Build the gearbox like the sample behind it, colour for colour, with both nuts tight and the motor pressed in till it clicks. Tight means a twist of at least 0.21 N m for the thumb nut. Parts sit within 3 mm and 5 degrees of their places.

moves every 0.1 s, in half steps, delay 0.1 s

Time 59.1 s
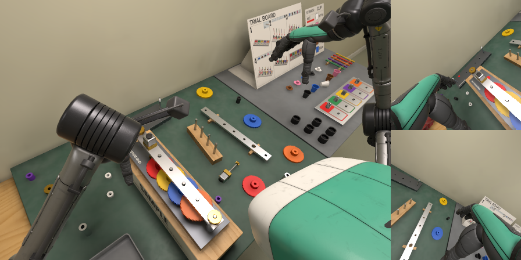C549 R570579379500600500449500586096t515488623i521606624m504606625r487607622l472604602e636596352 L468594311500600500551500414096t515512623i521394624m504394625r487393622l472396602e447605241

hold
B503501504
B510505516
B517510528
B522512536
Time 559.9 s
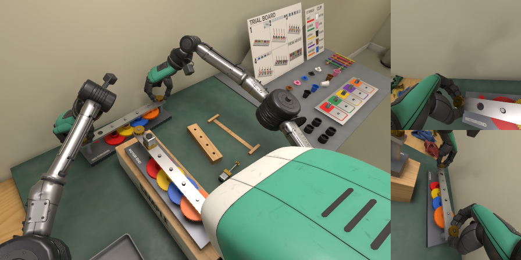C549 R478633403500600500401500485023t515528624i524566625m506566625r490541566l479539560e567604363 L426633351500600500599500484022t515473625i524436626m507436626r490459565l479460559e445601263

Rt501512497 Li499509497m499509496r500500497
R500498500500508500500i499495499r500500497l501500497e513492503 L500498500500510500500t502482495r500500497l501500498
R500500500500524500500r500500497l501500497 L500498500500528500500l501499498e488498477
R501500498500544500500 L500498500501548498500m500508497r500500497l501499498
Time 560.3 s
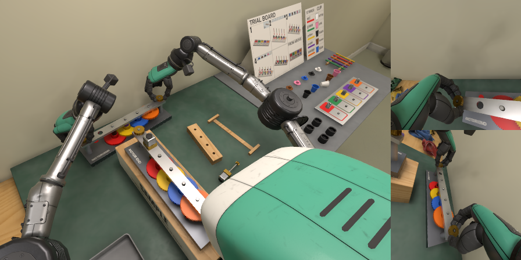C549 R478633403500600500401500490020t515529624i524565625m506564626r490540563l479539556e568604364 L426633351500600500598500478020t515471624i524436625m506437625r490459562l479460556e445602263

R501498498500560500500t501513496i499494498m500493497r500500497l500500498 L500500500501564498500l500500498
R500500500500572500500t501514496r500501497l500500498 L500500500500578500500r500499497l500500498
R500500500500580500500t502515496i499493498m500492497l500500498 L500500500500590500500e477518447
R500500500500586500500t502516495r500501497l500501498 L501500498500598500500r500499498l500500498
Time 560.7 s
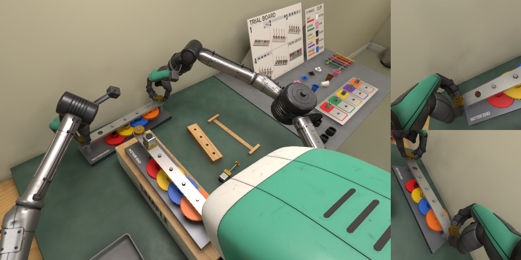C549 R478633403500600500410500543020t515530624i524565625m506564625r490541559l479539553e578598365 L426633351500600499568500426019t516471624i524437625m506437625r490459558l479460553e439605250

R500500500500592500500m500492497 L501500498501602498500
R500500500501592498500r500501498 L500500500501602498500t500483495r499499498l500499498
R499500502501590498500l500501499e448472472 L500500500501602498500
R499500502500586500500 L500500500501594498500
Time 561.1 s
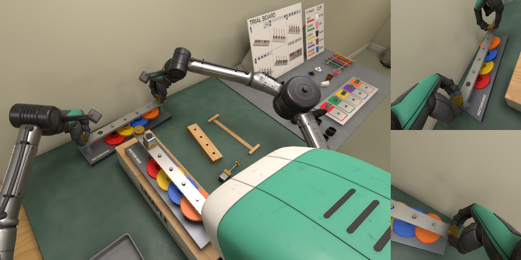C549 R478633402500600500450500586020t516530624i524565625m507564625r490542557l479540552e575592362 L426633351500600499507499400019t516471624i524436625m506437625r490458557l479459551e437609248

R502500501500578500500r500501499l500501499 L500500500501586498500
R502500501500566500500e436492467 L500500500500574500500
R500500500498552499500 L502500501502558501500
R500500500498534499500 L503500500502538501500t499483495r500499500l500499500
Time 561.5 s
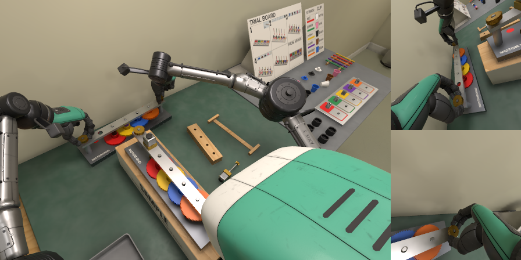C549 R477633403500600500506500600020t515529624i524564625m507563625r490543556l478541551e559589354 L426633351500600500445500416019t516471624i524436625m506437625r490458556l478459551e443610261

R500500500500516500500
hold
hold
Rt502513497i499496499m499494498 Lt500487496i498506498m500506498
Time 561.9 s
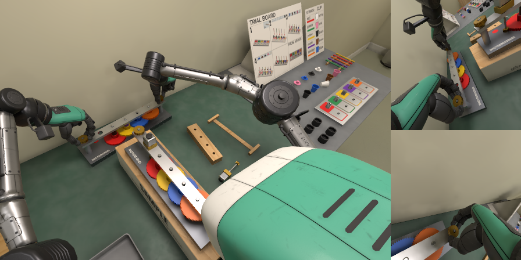C549 R477633403500600500513500599020t515529624i524564625m507563625r490543556l478541551e557590353 L426633351500600500440500420019t515471624i524437625m506437625r490457556l478458551e444610263

Rt501504499i500499499m500498499 Lt500496499i499502499m500502499
Rt500499500i500501500m500501500 Lt500501500i500499500m500499500
Rt500499500i500501500 L500500500t500501500i501499500
Rt500498500i500502500m500502500 Lt500501500i501498500m500498500
Rt500498500i500503500m500503500 Lt500502500i500497500m500497500
Rt500495500i500506500m500508500r500499501l500499501 Lt500505500i500494500m500494500r500501501l500501501
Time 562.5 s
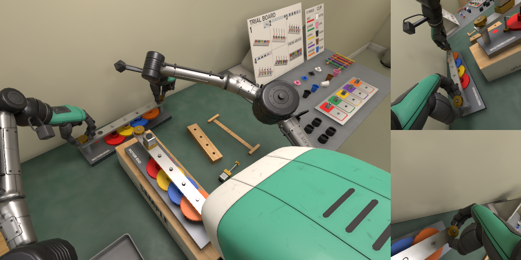C549 R477633403500600500513500599026t515526624i524567625m506566625r490543556l478541551e557590353 L426633351500600500440500420025t515474625i525434625m506434625r490457556l478458551e444610263

Rt500494500i500506501m500508500r500498504l501498503 Lt500508499i499493500m500492500r500500503l500500503
Rr500499504l500498505 Lt500506499r500502506l500501504
Ri500503500r500499507 Lt500503500m501497500r500501504l501502506
R500498500500498500500l500500502 L500498500500498500500r500503504l501502503
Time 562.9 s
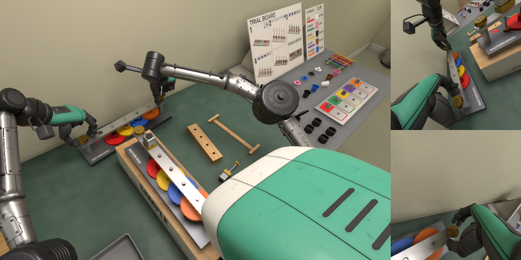C549 R477633403500600500513500599037t515521624i524572626m506573625r490541560l478539554e557590353 L426633351500600500440500420038t515480624i524428625m506427625r490458560l478459554e444610263

R500498500500484500500r500499505l500501503 L500498500500482500500r500502503
R503498500500466500500r500500502 L500500500500462500500r500501503l500500502e478504458
R504498498500448500500r500500502 L501500498500442500500
R501498498500434500500l500500502 L503496497500428500500r500500502
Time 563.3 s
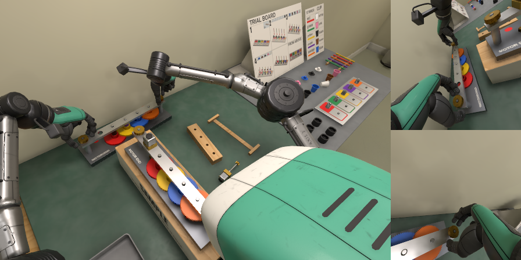C549 R477633403500600500489500599039t515520624i524574625m506574625r490540566l478540558e564589357 L426633351500600500463500407039t515480625i524427625m507427625r490460564l478460558e440611255

R501500498500424500500 L503500497500416500500r500499502
R502500501500416500500e561518530 L500498500500406500500l501501501e488480459
R502500501499410502500l501499501 L502498501500400500500
R501498498499408502500 L502498501500398500500
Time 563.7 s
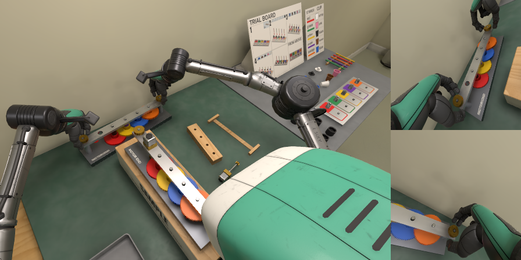C549 R477633402501600500433500574039t515520624i524574625m506574625r490540566l478540559e576593363 L426633351500600499530499405039t515480625i524427625m507427625r490460566l479461560e437608247

R502498501499408502500 L500498500500398500500
R502500501499412502500e494534508 L500500500500402500500e519472539
R500500500499420502500 L500500500500410500500
R498498499499428502500 L500498500500420500500
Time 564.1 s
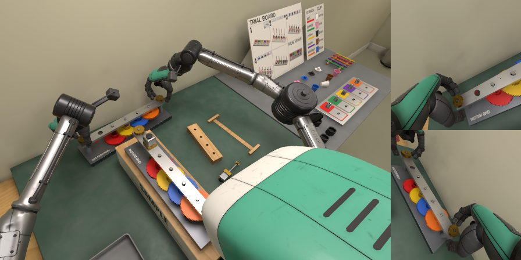C549 R478632403500600500403500525039t515520624i524574625m506574625r490540566l479539560e577599365 L426633351500600500582500442039t515480625i524427625m507427625r490460566l479461560e439604252

R500504500500442500500 L503500500499434502500
R500502500500456500500 L502498501497450500500
R501500498500476500500 L501498498498472499500
hold
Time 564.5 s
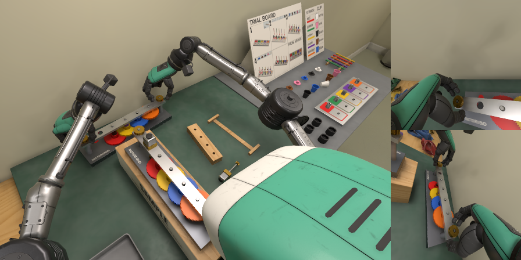C549 R478633403500600500401500486039t515520624i524574625m506574625r490540566l479539560e569603363 L426633352500600500598500483039t515480625i524427625m507427625r490460566l479461560e445601262

hold
R500498500500500500500
hold
R500500500
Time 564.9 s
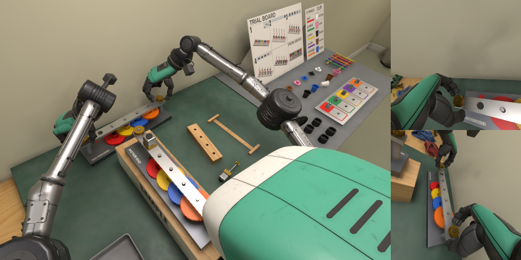C549 R478633403500600500401500484039t515520624i524574625m506574625r490540566l479539560e567603363 L426633351500600500599500484039t515480625i524427625m507427625r490460566l479461560e445601263

Rt500502500i500498500m500497500 Lt500497500i500501500m500502500
Rt500505500i500496500m500495500 Lt500494500i500504500m500505500
Rm500495500
Rt500504500i500496500m500495500 Lt500495500m500505500
Rt500504500i500496500m500495500 Lt500495500i500503500m500505500
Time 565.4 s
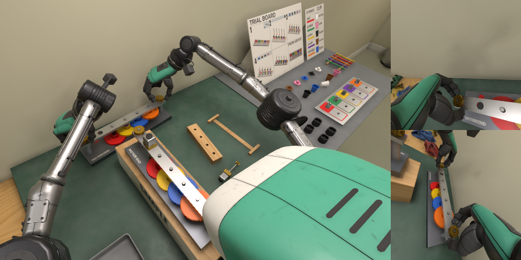C549 R478633403500600500401500485032t515524624i524570625m506570625r490540566l479539560e567603363 L426633351500600500599500484031t515476625i524430625m507430625r490460566l479461560e445601263

Ri500496500m500495500 Li500503500m500505500
Rt500504500i500496500m500495500 Lt500495500i500503501m500505500
Rt500504500i500496500m500499500 Lt500501500i500503501m499500500
R500500500500502500500t500499500i500496500 L500500500500504500500i500504501
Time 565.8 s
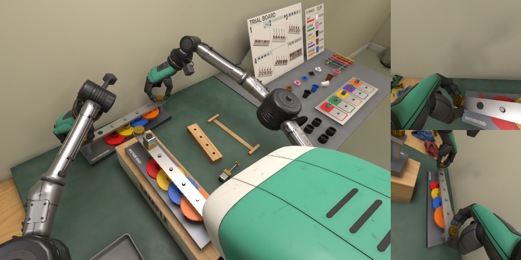C549 R478633403500600500401500485024t515527624i524566625m506565626r490540566l479539560e567603363 L426633351500600500599500484024t515473625i524433625m507435626r490460566l479461560e445601263

R500500500500516500500t500501500i499500500m500498499 L500500500500518500500i500506500m500499500e492494485
R501500498500534500500t501508498i499498499m500495498r500500498l500500499e538492514 L500498500500538500500t500494499i500503499m500503499
R503498500500552500500t501514497i499496499m500493498r500500497l500500497 L501498498500558500500t501487497i499505497m500505498r500500497l500499498
R503494500500566500500l501500497 L501496498500572500500t501482495i498507497m500508497l500500497
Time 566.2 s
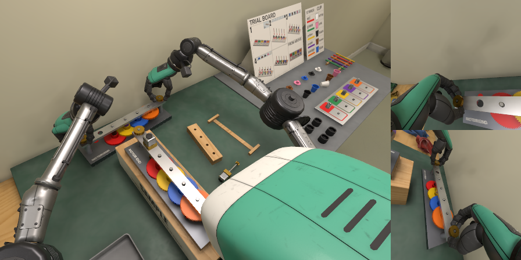C549 R477633403500600500400500497023t515527625i524565625m506564625r490540566l479539560e571603365 L426633351500600500595500470023t515474625i524436626m506435625r490460566l479461560e443601260

R501498498500576500500i499494499m500493498r500500497 L500500497500584500500t501481494i498508497m500508497r500500497l501500497
R500498497500584500500t502513496i499492498m499491497r500500497l501501497e516458493 L498498499501594498500r500500497l501500497
R498498499500590500500t502515495 L498498499501600498500t500483495r500500497
R498498499500592500500t502516495i499491497m499490496r500500497 L498498499503602500500r500500497l500500498
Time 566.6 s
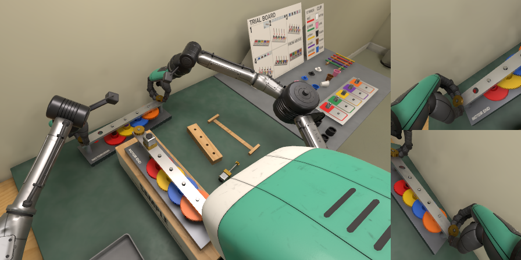C549 R478633403500600500414500551021t515529624i524565626m507564626r490540562l479539556e578597365 L426633351500600499560499420019t516471624i523436625m506436625r490460563l479461556e438605249

R498498499501592498500t502517495r500500497l500500498e455464473 L498498499503602500500i499509498m500508497r500500497l500500498e499520504
R500496497501588498500i499492498m500492497l500500498 L498498499501598498500
R500496500501582498500i499493498r500501497l500500498 L500498500501590498500r500499497l500499498
R500496500500572500500 L500500500501580498500
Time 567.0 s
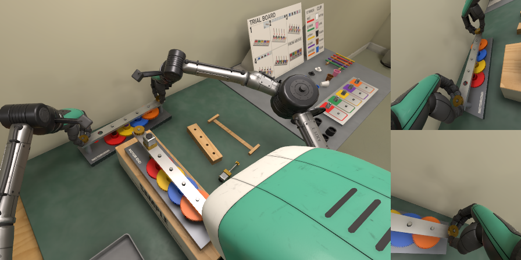C549 R478633403500600500465500594020t515529624i524564625m506563625r491540559l479540553e570589360 L426633351500600499489499401019t516471624i524436625m506436625r490460559l479461554e438610250

R500496500500558500500e440496469 L500498500501566498500
R498496499501544498500t503518495r499501499l500501499 L500498500500550500500t499484495r500499498l500499499
R498496499501526498500 L501498498500528500500
hold
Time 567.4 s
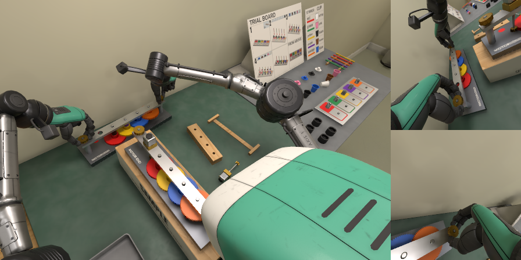C549 R478633403500600501508499600020t514528624i524563625m506563625r490541557l479540552e558589354 L426633351500600500443500418019t516470624i524436626m506436625r490459557l479459552e443610262

Rt504518495r500501499l500501499 Lr499499499l500499499
Lt498489497i499506498m500506498
Rt503514497i499495499m500494498 Lt499492498i499504499m500505499
Rt501505499i500498499m500498499 Lt500497499i500501499m500502499r501500500
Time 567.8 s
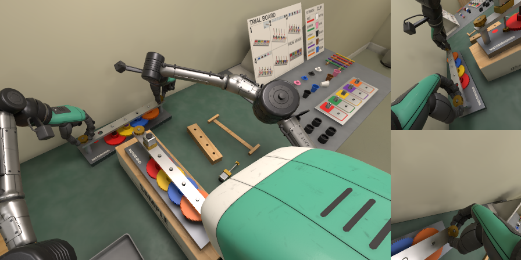C549 R478633403500600501512499599020t514528624i524563625m506563625r490542556l478542551e557589353 L426633351500600500439500420020t515471624i524437625m506436625r490458556l478458551e444610263

Rt500499500i500501500m500501500r500499501l500499501 Lt501500500i500499500m500500499l500501501
Rt500499500 Lt500501500i500499500m500499500
R501498498497500500500t500499500i500502500m500502500 Lt500501500i500498500m500498500
Rt500499500i500503500m500503500 Lt500502500i500498500m500498500
Rt501495500i500506500m500507500r500500501l501500501 Lt500506500i500493500m500494500r500501502l501500501
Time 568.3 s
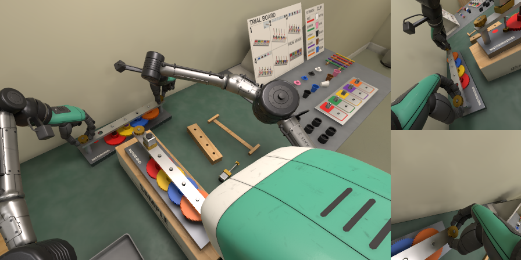C549 R478633403500600500513500599025t513525625i524565625m506565626r490541557l478541552e557589353 L426633351500600500440500420024t516473625i524434626m506434625r491458556l478459552e444610263

Rt501493499i500508500m500509499r500499504 Lt500507500i500492500m500492500r499501502l501502503
Rt501495499r500499503l501499505 Lm500494500r499501506
Rt501498500m500503500r500499507 Lr499501504l500501505
Rl500499503 Li499500500
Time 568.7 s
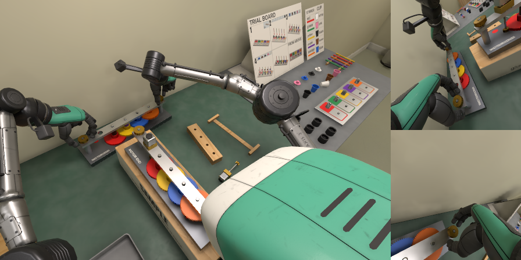C549 R478633403500600500513500599039t514520624i524573625m506573625r490540560l479540555e557589353 L426633351500600500439500420038t515479625i524426625m506426625r490459560l478461554e444610263

Rl500500502 Lr500500502l500500503
R500498500500498500500i499500500r500500502l500500502 L500500500500496500500r500500502
R500498500500484500500 L500498500500482500500l501500502e490498478
R500498500500466500500l500500502 L500498500500464500500r500500502
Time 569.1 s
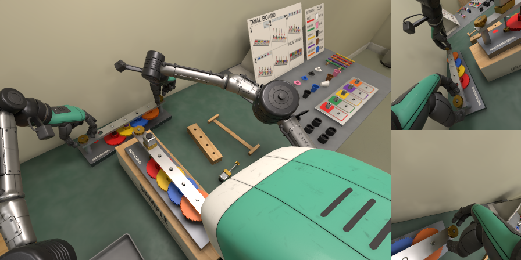C549 R478633403500600500512500599039t515520625i524573625m506573625r490540565l479539558e557589353 L426633351500600500440500420039t515480625i523427625m506426625r490459563l478461558e443610263

R501496498500448500500 L501496498500442500500r500500502
R501500498500434500500 L503502500500428500500r500500502
R500500500502424501500 L502500501500416500500e479490444
R503500500499416502500e564516530 L501498498500406500500
